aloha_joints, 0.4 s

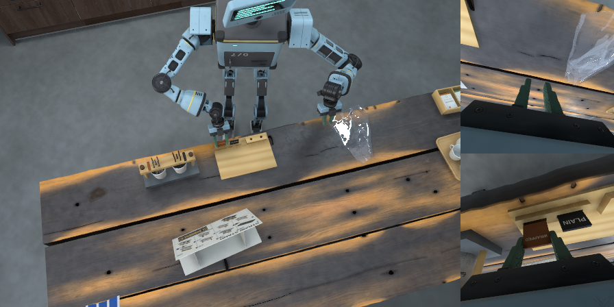R joints 88 40 -103 111 34 -61 75, 492 -143 827, 50 13 -86, -25 97 0, 49. L joints 44 60 -13 122 58 -104 47, 447 406 1003, 33 9 -94, -25 97 0, 26. Torso joints 470. Base. Camera 1390 -88 2741, -40 0 -92, -1 100 0
[0.774, 1.051, -0.234, 2.123, 1.004, -1.809, 0.824, 0.23, 1.539, 0.703, -1.796, 1.941, 0.592, -1.060, 1.305, 0.45, 0.470, 0.000, 0.000, 0.000]

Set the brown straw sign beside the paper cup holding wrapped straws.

[0.772, 1.050, -0.236, 2.123, 1.003, -1.808, 0.825, 0.23, 1.616, 0.843, -1.809, 1.976, 0.688, -0.984, 1.189, 0.36, 0.471, 0.000, 0.000, 0.000]
